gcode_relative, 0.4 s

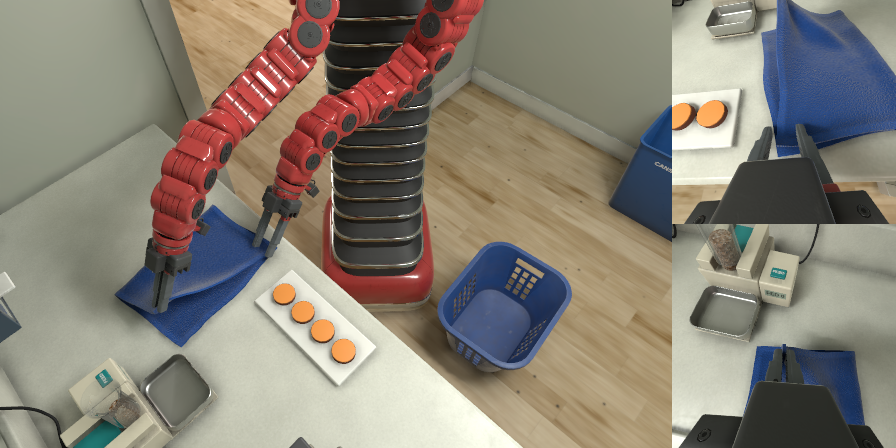R 690 -474 999, 45 -33 -83, -60 -80 0, 5. L 519 -295 935, 52 -42 -74, -68 -73 -5, 33. Camera 1108 -83 1846, -58 -4 -81, -1 100 -5

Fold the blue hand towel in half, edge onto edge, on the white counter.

T1 G91 G1 X0.0 Y0.0 Z0.0 A0.0 B0.0 C0.0 S0.0
T2 G91 G1 X0.2 Y-0.2 Z-3.6
